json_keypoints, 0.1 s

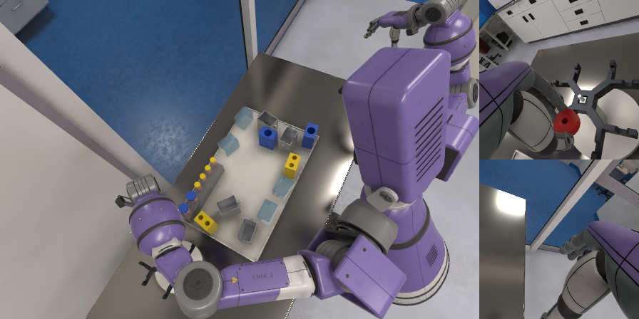R 323 -517 283, 0 0 -100, 96 -27 0, 96, tips 15 -12 123, 21 106 124, 4 106 125, -12 107 122. L 456 435 190, 1 0 -100, 80 -60 1, 23, tips 15 -27 124, 23 -67 126, 6 -62 124, -10 -43 55. Base. Camera 150 319 1030, 34 -25 -91, -76 -64 -11
{"right": {"points": [322.7, -516.8, 402.7, 267.1, -502.0, 282.4, 378.9, -532.8, 282.9], "thumb": [15.0, -12.0, 123.1], "index": [21.1, 105.7, 124.2], "middle": [4.0, 106.2, 125.3], "ring": [-12.5, 106.7, 121.6]}, "left": {"points": [454.7, 434.9, 310.2, 472.8, 421.9, 190.4, 438.6, 447.2, 190.0], "thumb": [15.4, -26.8, 124.0], "index": [23.3, -67.0, 125.5], "middle": [6.5, -61.7, 124.3], "ring": [-10.1, -42.8, 55.4]}, "base": [0.0, 0.0, 0.000]}

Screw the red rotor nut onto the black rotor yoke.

{"right": {"points": [322.5, -516.6, 402.7, 266.9, -501.8, 282.5, 378.7, -532.5, 282.9], "thumb": [14.9, -11.9, 123.1], "middle": [3.9, 106.2, 125.3], "ring": [-12.6, 106.7, 121.6]}, "left": {"points": [443.7, 465.5, 311.9, 457.8, 460.8, 192.0, 431.9, 470.0, 191.7], "thumb": [18.5, -48.2, 117.2], "index": [21.4, -52.2, 120.8], "middle": [6.3, -56.6, 122.2], "ring": [-10.1, -42.6, 55.7]}, "base": [-0.2, 0.1, 0.000]}
